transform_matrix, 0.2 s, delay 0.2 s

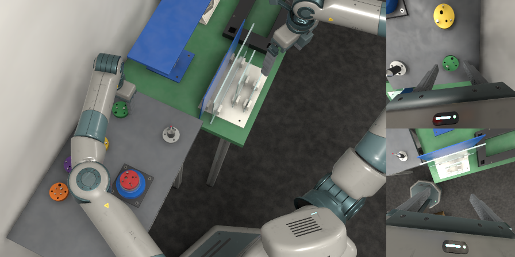R 457 -416 301, 0 0 -100, 0 -100 0, 128. L 744 -12 47, 0 0 -100, 91 42 0, 80. Base. Camera 173 246 1373, 25 -28 -93, -65 -75 5
right matrix: 1.000 0.001 -0.002 0.457 0.001 -1.000 0.002 -0.416 -0.002 -0.002 -1.000 0.301; gripper: 0.128
left matrix: -0.415 0.910 -0.003 0.744 0.910 0.415 -0.003 -0.012 -0.002 -0.004 -1.000 0.047; gripper: 0.080
base: 0.000 0.000 0.000

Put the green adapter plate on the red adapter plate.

right matrix: 1.000 0.000 -0.002 0.457 0.000 -1.000 0.003 -0.416 -0.002 -0.003 -1.000 0.301
left matrix: -0.415 0.910 0.001 0.745 0.910 0.415 0.001 -0.013 0.001 0.001 -1.000 0.039
